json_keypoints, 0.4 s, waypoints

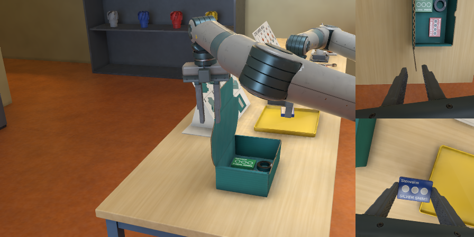R 439 -265 909, 8 0 -100, 13 -99 1, 74. L 612 202 1046, -5 0 -100, -99 -14 5, 35. Base. Camera 282 1271 1511, 35 -86 -38, -93 -35 -5
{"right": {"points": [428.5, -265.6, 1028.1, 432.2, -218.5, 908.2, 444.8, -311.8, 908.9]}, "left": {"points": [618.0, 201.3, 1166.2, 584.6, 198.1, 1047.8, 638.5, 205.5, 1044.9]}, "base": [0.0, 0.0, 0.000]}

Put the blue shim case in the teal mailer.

{"right": {"points": [485.2, -99.7, 1029.6, 492.7, -55.5, 910.2, 498.2, -142.0, 909.9]}, "left": {"points": [617.7, 201.9, 1166.2, 584.4, 198.6, 1047.8, 638.3, 206.0, 1044.9]}, "base": [0.0, 0.1, 0.000]}
